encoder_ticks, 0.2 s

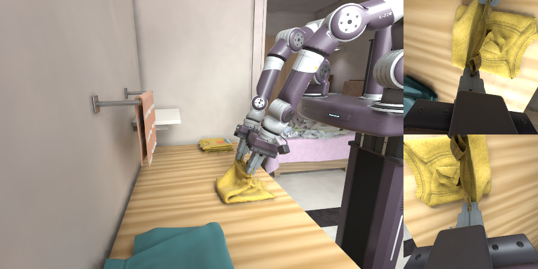R joints -17 0 92 64 38 1 -112, 427 -74 893, 37 12 -92, 93 0 37, 5. L joints -20 3 89 64 42 1 -114, 430 55 894, 37 -14 -92, -93 0 -37, 5. Torso joints 790. Base. Camera 691 712 1212, -13 -96 -26, -99 15 -3
1854,2049,3098,2776,2481,2059,770,5,1824,2079,3065,2778,2530,2054,748,5,790,0,0,2048

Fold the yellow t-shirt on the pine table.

1840,2043,3112,2812,2014,1984,1244,1,1808,2038,3149,2745,2470,2014,822,0,790,0,0,2048
